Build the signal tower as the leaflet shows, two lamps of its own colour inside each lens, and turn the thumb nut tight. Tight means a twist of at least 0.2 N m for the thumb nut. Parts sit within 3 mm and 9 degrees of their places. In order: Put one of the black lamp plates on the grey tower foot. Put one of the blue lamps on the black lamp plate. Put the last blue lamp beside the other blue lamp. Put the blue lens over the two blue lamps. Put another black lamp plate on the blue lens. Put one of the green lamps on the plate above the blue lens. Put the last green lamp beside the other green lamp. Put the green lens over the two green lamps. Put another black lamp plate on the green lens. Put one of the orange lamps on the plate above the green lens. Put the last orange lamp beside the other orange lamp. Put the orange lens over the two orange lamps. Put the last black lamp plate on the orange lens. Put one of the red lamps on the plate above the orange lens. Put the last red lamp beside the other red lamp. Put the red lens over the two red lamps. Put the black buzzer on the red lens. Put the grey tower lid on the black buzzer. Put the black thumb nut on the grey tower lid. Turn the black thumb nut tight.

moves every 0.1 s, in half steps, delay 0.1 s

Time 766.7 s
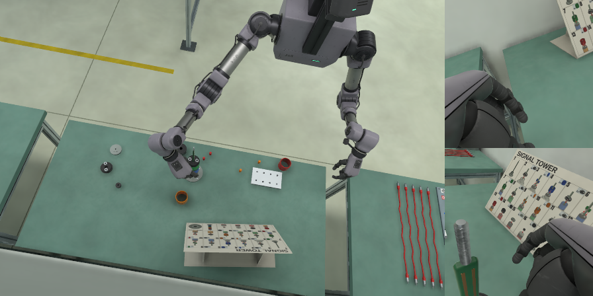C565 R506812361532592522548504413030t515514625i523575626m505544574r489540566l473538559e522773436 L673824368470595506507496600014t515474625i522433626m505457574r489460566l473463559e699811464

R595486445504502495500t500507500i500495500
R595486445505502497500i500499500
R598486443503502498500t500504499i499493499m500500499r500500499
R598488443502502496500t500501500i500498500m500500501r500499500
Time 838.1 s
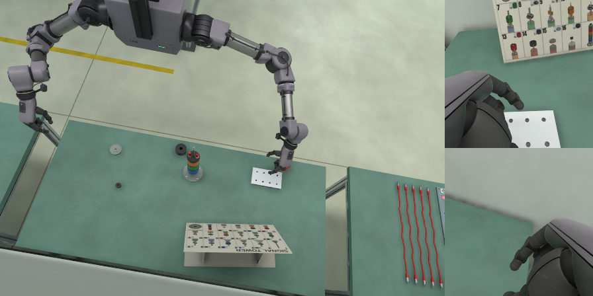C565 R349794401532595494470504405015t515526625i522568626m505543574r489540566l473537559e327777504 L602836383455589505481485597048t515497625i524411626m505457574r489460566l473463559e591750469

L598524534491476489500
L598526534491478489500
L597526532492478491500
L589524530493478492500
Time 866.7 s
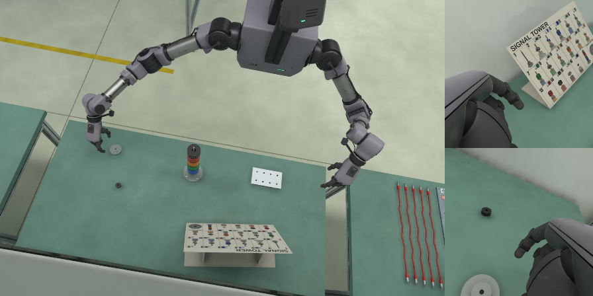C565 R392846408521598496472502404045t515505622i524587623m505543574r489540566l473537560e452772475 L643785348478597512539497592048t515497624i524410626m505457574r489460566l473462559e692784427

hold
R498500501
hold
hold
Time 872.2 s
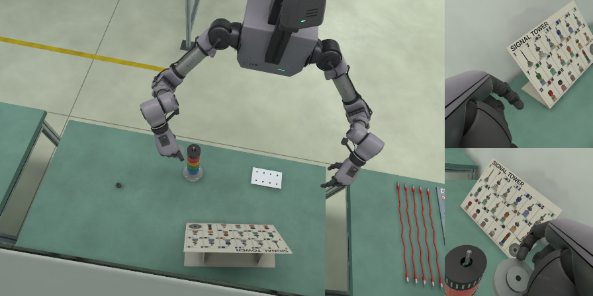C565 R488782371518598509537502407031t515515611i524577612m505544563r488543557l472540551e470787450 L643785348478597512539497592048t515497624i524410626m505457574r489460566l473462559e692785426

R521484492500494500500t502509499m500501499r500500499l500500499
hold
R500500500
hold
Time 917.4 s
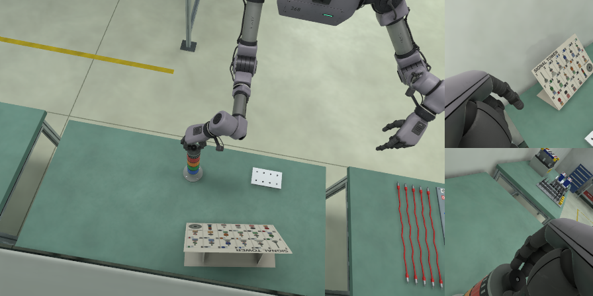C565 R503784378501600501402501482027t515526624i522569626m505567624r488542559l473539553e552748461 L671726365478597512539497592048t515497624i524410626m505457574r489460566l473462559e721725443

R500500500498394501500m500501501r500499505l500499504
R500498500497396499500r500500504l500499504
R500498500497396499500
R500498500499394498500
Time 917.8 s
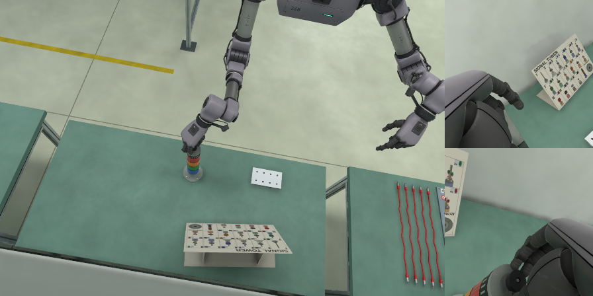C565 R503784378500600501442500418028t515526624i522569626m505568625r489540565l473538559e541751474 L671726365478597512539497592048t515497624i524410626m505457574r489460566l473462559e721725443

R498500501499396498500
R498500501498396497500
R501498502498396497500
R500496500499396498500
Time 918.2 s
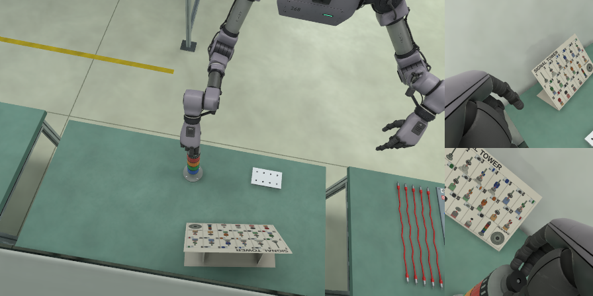C565 R503784378499600501516501401028t515526624i522569626m505568625r489540566l473538559e522746476 L671726366478597512539497592048t515497624i524410626m505457574r489460566l473462559e721725443

R497498499499394498500
R497498499501394497500
R497496499501396497500
R500498500501394497500
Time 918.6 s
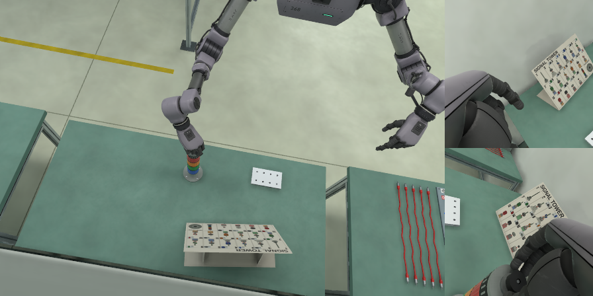C565 R503784378498600500574501433028t515526624i522569626m505568625r489540566l473538559e515740466 L671726365478597512539497592048t515497624i524410626m505457574r489460566l473462559e721725443

R499498498501396497500
R501498497502408499500
R502496499502426499500
R501498502503438501500
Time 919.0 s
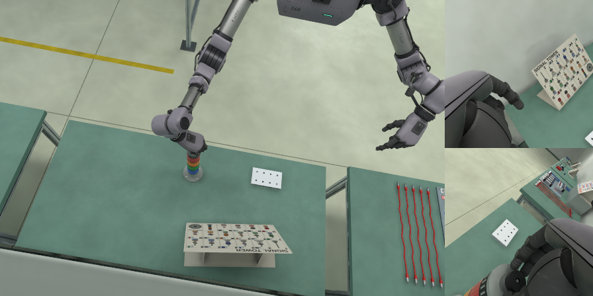C565 R502784378500600499600500507028t515525624i522569626m505568625r489540566l473538559e519722439 L671726365478597512539497592048t515497624i524410626m505457574r489460566l473462559e721725443

R500498500503444501500
R502496499502464499500
hold
R502500503501498502500
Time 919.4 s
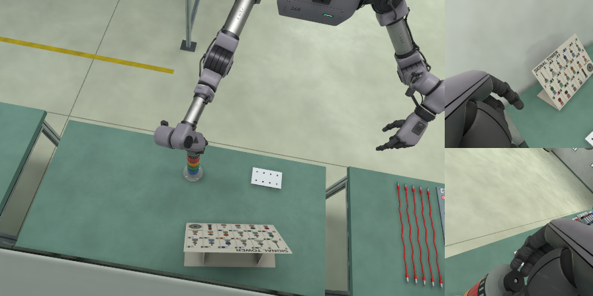C565 R502784378501600500593499538028t515525624i522569626m505568625r489540566l473538559e522709428 L671726365478597512539497592048t515497624i524410626m505457574r489460566l473462559e721725443

hold
hold
R500498500500504500500i500497500m500499500
R500498500500508500500i499494500m500495500
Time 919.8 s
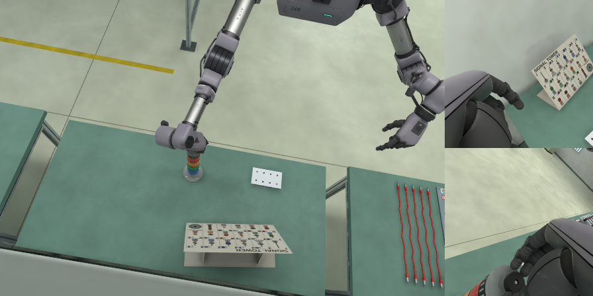C565 R503784378500600500592500538029t515525624i522569626m505568625r489540566l473538559e522712429 L671726365478597512539497592048t515497624i524410626m505457574r489460566l473462559e721725443

R499500503502512499500
R500500500500522500500t500501500i500498500m500500499
R500502500500546500500t501512498i500494498m500496498r500500499l500500499
R499504503500570500500t502524493i499489496m500491496r500500497l500500498
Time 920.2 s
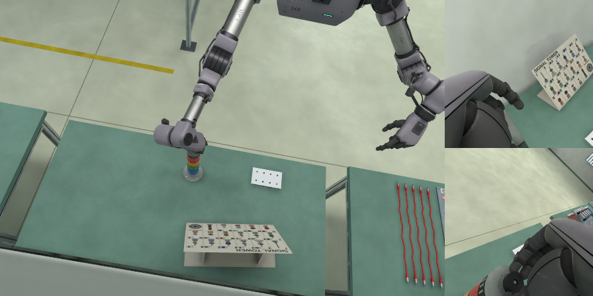C565 R503784378500600500597500525024t515525624i522563626m505565625r489540566l473538559e520720436 L671726365478597512539497592048t515497624i524410626m505457574r489460566l473462559e721725443

R499502503499586498500t504534487i499483494m500485494l500500497
R503500501499598498500i499483494r500500497
R503500501499602498500t505529489r500500497l500500498
R502500499499604498500t505526490i499486495m500489496l500500498
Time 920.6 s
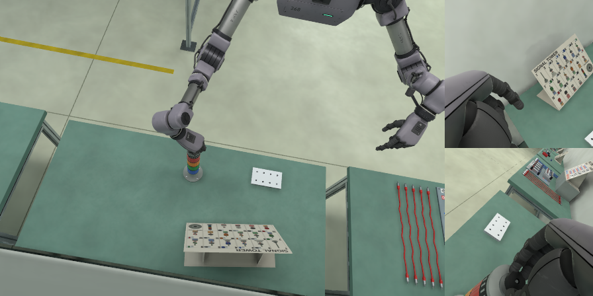C565 R502784378499600501595501470017t513530624i522561625m505562624r489540563l473538556e516732453 L671726365478597512539497592048t515497624i524410626m505457574r489460566l473462559e721725443

R502502499499606498500t505523492i499489496m500491497r500500497l500500498
R502502499497606499500t505519494i499491497m500493497l500501498
R503502501497604499500t504515496i499493498m500494498r500501497l500501498
R503502501497604499500t504513496i499494498m500495498l500501498
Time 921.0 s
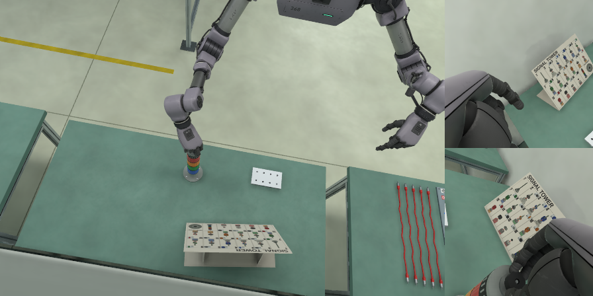C565 R503784378500600501547501412017t514530624i522561625m505562624r489540559l473538554e518743472 L671726365478597512539497592048t515497624i524410626m505457574r489460566l473462559e721725443

R502502499500606500500t503511498r500501498l500501498
R502502499500606500500t503510498r500501499
R502502499501604502500t503511497i499492497r500501499l500501499
R502502499501606502500r500502499
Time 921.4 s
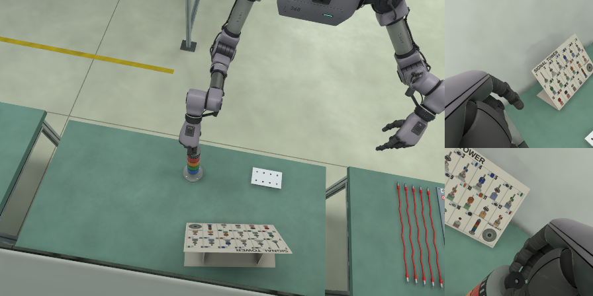C565 R502784378501600500472500404018t514529624i522562625m505563624r488541557l472539552e534750477 L671726365478597512539497592048t515497624i524410626m505457574r489460566l473462559e721725443

R502502499501606502500i499492498
R502502499501606502500t502513496i499491498m500494498
R502502499504604502500t502515495i499490497m500493497
R502502499504606502500t502515496
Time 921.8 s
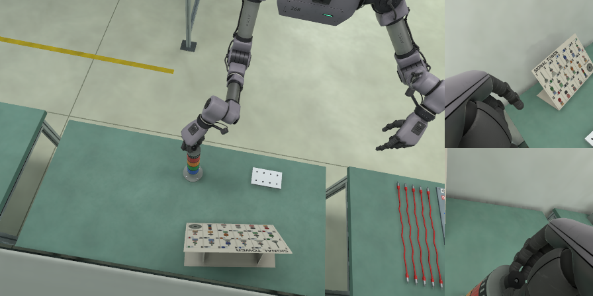C565 R502784378501600499409501459018t515530624i522562626m505563624r488543556l472540551e551748463 L671726365478597512539497592048t515497624i524410626m505457574r489460566l473462559e721725443

R502502499503606501500t502514496m500493498
R502502499503604501500i499491497m500494498
R502502499503604501500
R503502501503606501500
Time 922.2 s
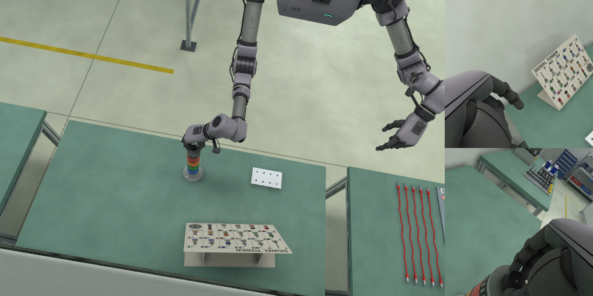C565 R502784378500600499403501525018t515530624i522562625m505562624r488543556l472540551e551741450 L671726365478597512539497592048t515497624i524410626m505457574r489460566l473462559e721725443

R503500501502604499500
R502500499502604499500
R503500501502580499500
R503500501502542499500
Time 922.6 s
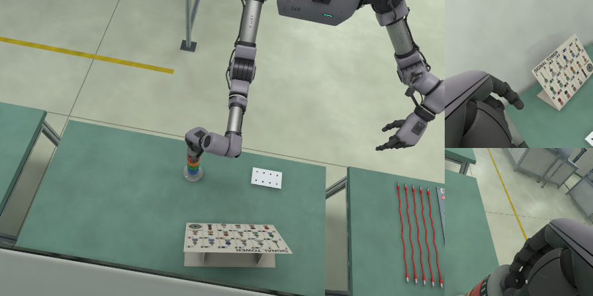C565 R502784378499600499448500585018t515530624i522562625m505563624r488543556l472540551e545724431 L671726366478597512539497592048t515497624i524410626m505457574r489460566l473462559e721725443

R503500501
Rt503509498i499494498m500495499
Rt502510497i499493498m500495498
Rt501505499i500496499m500497499
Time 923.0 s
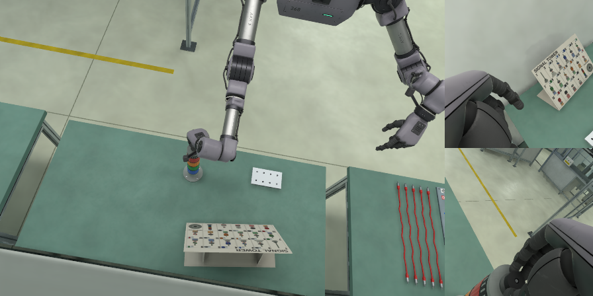C565 R502784378499600500465500594018t516529624i522562625m505562624r488543556l472540551e543718427 L671726365478597512539497592048t515497624i524410626m505457574r489460566l473462559e721725443

R500500500500494500500t499500500i500499500m500500499
R502500499500488500500i500501500m500501500
R502502499500486500500t499500500m500501500
R502502499500464500500t499500500i500501500m500501500
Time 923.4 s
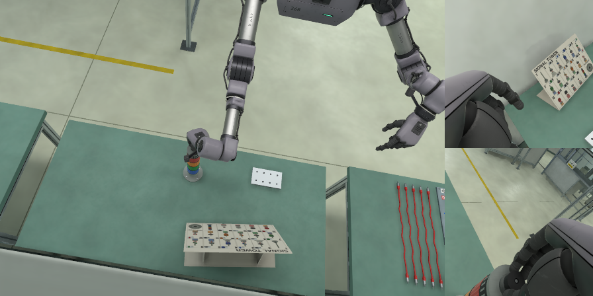C565 R502784378500600500459500591021t515528624i522564626m505564624r488543556l472540551e544720428 L671726365478597512539497592048t515497624i524410626m505457574r489460566l473462559e721725443

R500502500500428500500t500499500m500501500
R501502502500404500500t500497500i500502500m500503500
R500500500500396500500t500498500i500502499
R502500499498396501500m500501500
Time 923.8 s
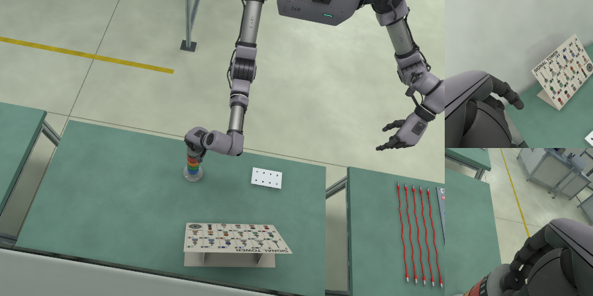C565 R502784378501600500418500557025t515526624i522567626m505566624r488543556l472540551e550736443 L671726366478597512539497592048t515497624i524410626m505457574r489460566l473462559e721725443

R500500500498396501500
R501500502498396501500i500501500m500501500r500498504l500499504
R498500501498396501500r500497506
R498500501498398501500r500499505l500499504
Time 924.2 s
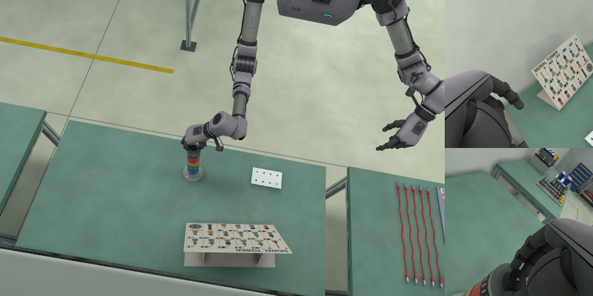C565 R503784378501600501401501483027t515526624i522568625m505567624r488542558l473539553e552748461 L671726366478597512539497592048t515497624i524410626m505457574r489460566l473462559e721725443

R500498500498396501500m500500501r500499503l500499503
R500498500497396499500r500499503l500499503
R500498500497394499500r500499504l500499503
R498498501497396499500
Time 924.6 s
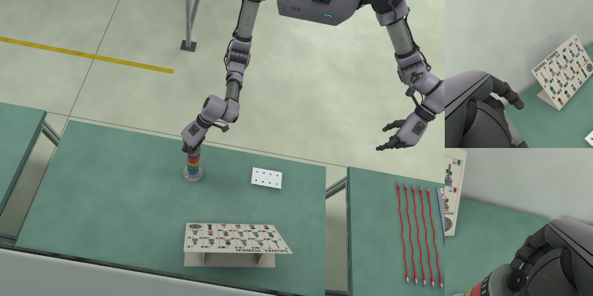C565 R503784378500600501441501419027t515526624i522568625m505568625r489540563l473538558e541751474 L671726365478597512539497592048t515497624i524410626m505457574r489460566l473462559e721725443

R498498501497396499500m500501500
R498498501499396498500r500500501
R498498501499398498500
R497498499498394497500
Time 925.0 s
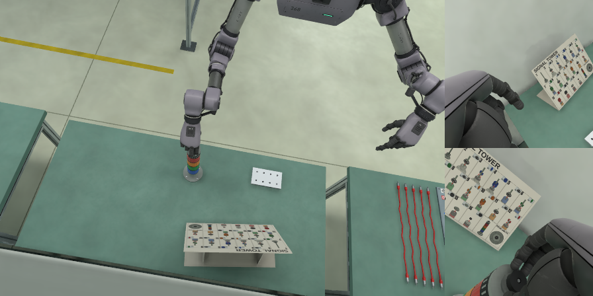C565 R503784378499600501514501401027t515526624i522568625m505569625r489540566l473537559e523747476 L671726366478597512539497592048t515497624i524410626m505457574r489460566l473462559e721725443

R497498499500396496500
R497496499501396497500
R499496498499396498500
R499498498499396498500l500500501
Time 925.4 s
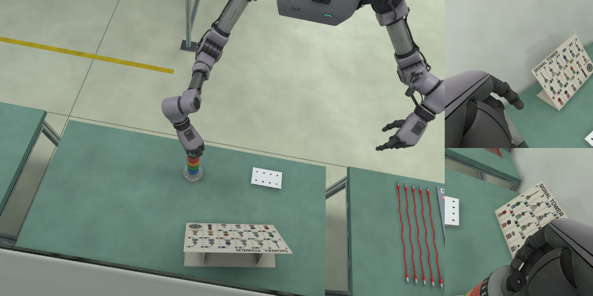C565 R503784378499600500573501432027t515526624i522568625m505569625r489540566l473537559e515740466 L671726365478597512539497592048t515497624i524410626m505457574r489460566l473462559e721725443

R497498499502396499500
R499496498502406499500
R502496499502424499500
R501498502503440501500
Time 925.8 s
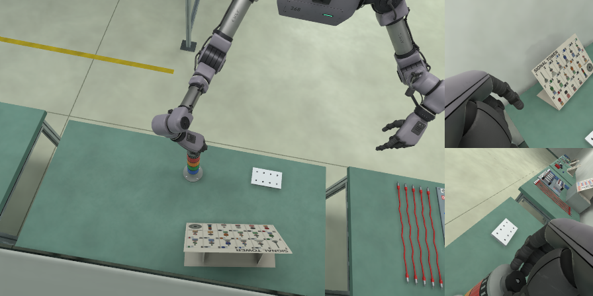C565 R503784378500600499600500506028t515526624i522568625m505569625r489540566l473537560e519723439 L671726365478597512539497592048t515497624i524410626m505457574r489460566l473462559e721725443

R498498501503444501500
R500496500500462500500
R500494500501482502500
hold
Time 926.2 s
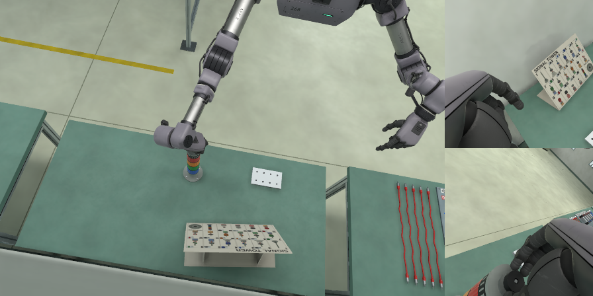C565 R502784378500600499593500538028t515526624i522568625m505569625r489540566l473538560e522711428 L671726365478597512539497592048t515497624i524410626m505457574r489460566l473462559e721725443

R501498497
hold
Rt500501500m500499500
R500500500500504500500t500504500i500497500m500495500
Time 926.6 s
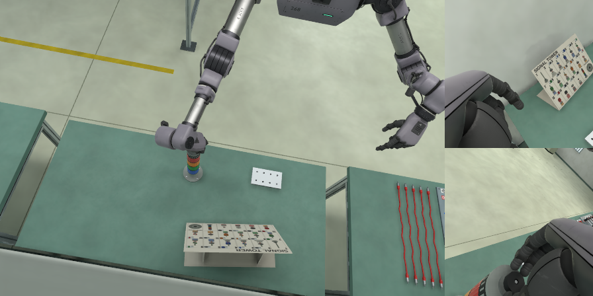C565 R502784378500600500592500539028t515526624i522568625m505569625r489540566l473538560e522710428 L671726365478597512539497592048t515497624i524410626m505457574r489460566l473462559e721725443

R500500500500508500500t500505500i500496500m500495500
R499500503500512500500t501500500m500495500
R501500502499516498500t501502499i500501500m500499499
R500502500500536500500t501510497i500498499m500497498r500500499l500500499
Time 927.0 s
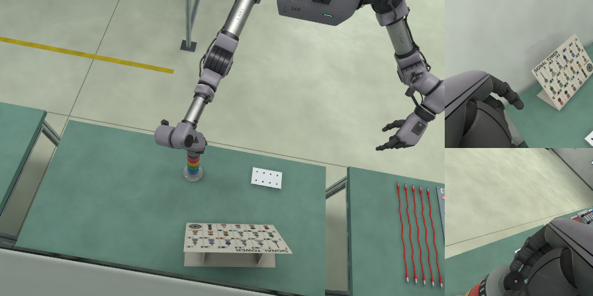C565 R502784378500600500595500532022t515527625i522564625m505563626r489540566l473538560e521716432 L671726365478597512539497592048t515497624i524410626m505457574r489460566l473462559e721725443

R499502498500564500500t501518495i500494498m500494497r500500497l500500497
R501502502501582497500t502525492i499490497m500490496
R502500503499594498500t504530488i499486495m500487494r500500497l500500497
R504500502499602498500r500500497l500500498
